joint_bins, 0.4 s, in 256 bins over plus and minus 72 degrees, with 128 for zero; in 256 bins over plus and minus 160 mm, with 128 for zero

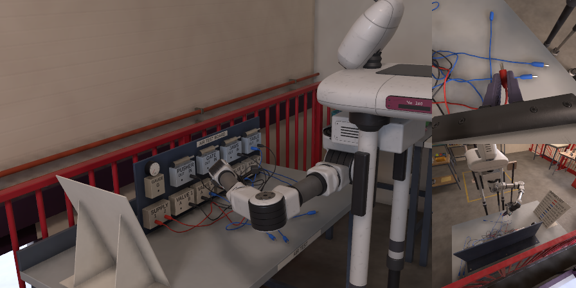R joints -88 86 94 126 56 77 77, 541 23 105, -23 -63 -75, -94 34 1, 12. Torso joints 652. Base. Camera -361 1349 824, 61 -74 -29, -78 -62 -4

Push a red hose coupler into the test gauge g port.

113 131 124 127 131 106 99 0 128 128 128 128
